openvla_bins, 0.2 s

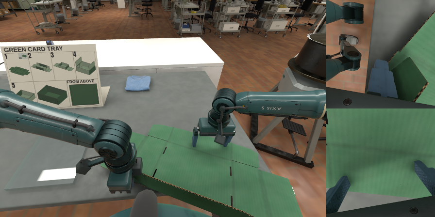R 180 135 564, 0 75 66, -100 1 -1, 109. L -98 217 430, 0 75 66, 0 -66 75, 0. Base. Head -6 41. Camera 489, 0 -75 -66

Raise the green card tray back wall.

125 124 133 128 124 124 255 128 128 128 128 128 128 1 128 128 128 128 128
